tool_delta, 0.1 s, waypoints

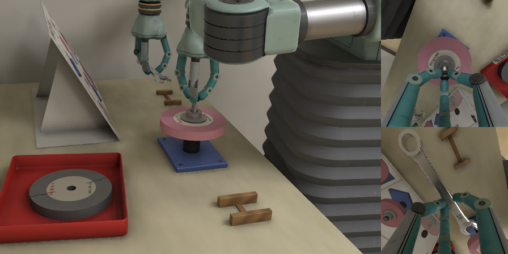R -92 369 1227, 0 100 0, 75 0 -66, 9, tips 0 -5 145, 24 12 146, -5 3 145. L 31 345 975, 0 100 0, -13 0 -99, 14, tips 0 16 146, 13 -7 146, -12 -7 146. Base. Camera 493, 3 40 92, 100 -6 0

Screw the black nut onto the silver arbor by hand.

R500501499500500499506t500520486i470485482m527484476 L501500510501500500487t500490495i486508492m513507492 B501500500
